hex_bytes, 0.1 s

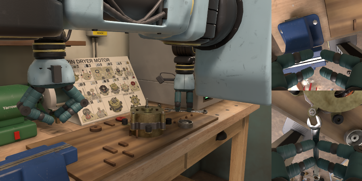R 158 220 782, 0 100 0, 18 0 98, 3, tips 19 -11 110, 19 8 107, -19 7 107, -19 -10 110. L -165 155 469, 0 100 0, 84 0 54, 10, tips 19 13 109, 19 -13 109, -19 -13 109, -19 13 109. Base. Camera 318, 0 18 98, 100 0 0

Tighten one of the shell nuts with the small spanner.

800800800800800800FFF80080080080080680D800810815800800800800800800800800800EA5800800800800800800800800800800800800800800800
